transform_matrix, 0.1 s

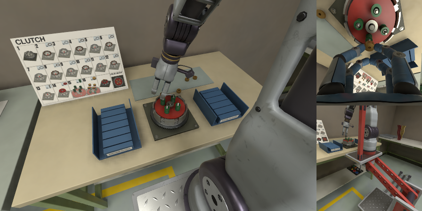R 663 32 998, 12 19 -97, -85 53 0, 18, tips 18 -16 147, 18 18 147, -18 6 142, -18 -6 142. Base. Head -19 49. Camera 287 165 1374, 62 -21 -76, -32 -95 0
matrix: -0.513 -0.850 0.116 0.663 -0.828 0.526 0.191 0.032 -0.224 0.002 -0.975 0.998; gripper: 0.018; thumb: 0.018 -0.016 0.147; index: 0.018 0.018 0.147; middle: -0.018 0.006 0.142; ring: -0.018 -0.006 0.142
base: 0.000 0.000 0.000
head: -0.331 0.857

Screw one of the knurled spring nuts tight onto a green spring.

matrix: -0.514 -0.850 0.116 0.664 -0.828 0.527 0.191 0.032 -0.223 0.002 -0.975 0.992; gripper: 0.004; thumb: 0.018 0.001 0.139; index: 0.018 -0.007 0.136; middle: -0.018 -0.005 0.137; ring: -0.018 0.005 0.137
